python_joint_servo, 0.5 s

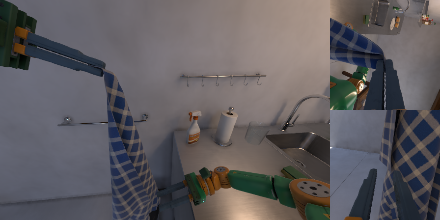R joints 79 50 -115 90 4 55 -124, 323 -12 1097, -15 97 -16, 99 15 -1, 27. L joints 130 22 -33 20 110 -116 -111, 358 93 1503, 7 -92 -38, 32 -34 88, 2. Torso joints 931. Head -5 28. Camera 145 -8 1529, 88 -8 -47, -9 -100 0
right.servo_j([1.373, 0.869, -2.008, 1.573, 0.070, 0.965, -2.163])
right.gripper.move(0.027)
left.servo_j([2.269, 0.386, -0.568, 0.345, 1.922, -2.032, -1.932])
left.gripper.move(0.002)
torso.move(0.931)
head.move(-0.088, 0.490)

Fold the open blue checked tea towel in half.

right.servo_j([1.337, 0.783, -1.978, 1.539, 0.083, 0.909, -2.164])
left.servo_j([2.267, 0.388, -0.567, 0.350, 1.924, -2.031, -1.930])
left.gripper.move(0.003)
